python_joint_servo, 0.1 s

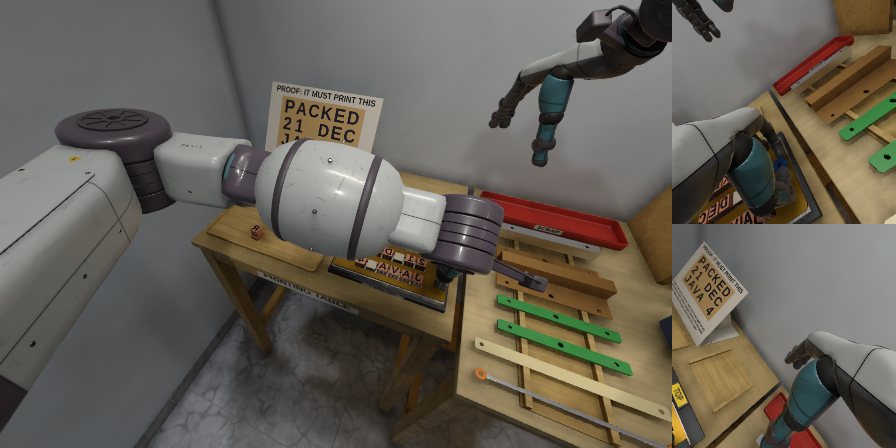R joints 87 64 -27 119 -115 95 -142, 685 -370 254, 0 0 -100, 100 0 0, 119, tips 21 -14 152, 30 130 154, 6 130 154. L joints 118 10 -98 119 44 -80 85, 539 -243 30, 1 0 -100, -87 50 0, 8, tips 24 -37 133, 28 -76 136, 9 -55 79. Torso joints 339. Base. Head -3 46. Camera 243 -5 489, 70 -3 -72, -5 -100 0
right.servo_j([1.527, 1.121, -0.479, 2.075, -2.014, 1.655, -2.482])
right.gripper.move(0.119)
right.move_thumb(0.021, -0.014, 0.152)
right.move_index(0.030, 0.130, 0.154)
right.move_middle(0.006, 0.130, 0.154)
left.servo_j([2.067, 0.173, -1.705, 2.078, 0.774, -1.399, 1.480])
left.gripper.move(0.008)
left.move_thumb(0.024, -0.037, 0.133)
left.move_index(0.028, -0.076, 0.136)
left.move_middle(0.009, -0.055, 0.079)
torso.move(0.339)
base.move(0.000, 0.000, 0.000)
head.move(-0.050, 0.800)

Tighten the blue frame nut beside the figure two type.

right.servo_j([1.526, 1.122, -0.479, 2.075, -2.014, 1.654, -2.483])
right.move_thumb(0.021, -0.013, 0.152)
right.move_middle(0.006, 0.130, 0.155)
left.servo_j([2.066, 0.174, -1.705, 2.077, 0.775, -1.398, 1.479])
left.gripper.move(0.009)
left.move_thumb(0.026, -0.037, 0.133)
left.move_index(0.030, -0.076, 0.136)
base.move(0.000, 0.000, 0.001)
